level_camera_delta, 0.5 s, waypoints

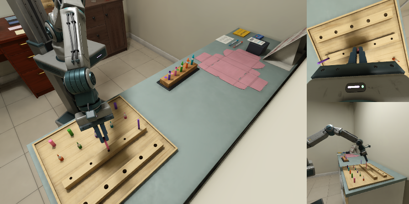R -171 516 295, 19 93 -32, -87 0 -49, 6. Camera 657, 1 73 68, 100 -2 0

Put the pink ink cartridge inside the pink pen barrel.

R548451576500490500494
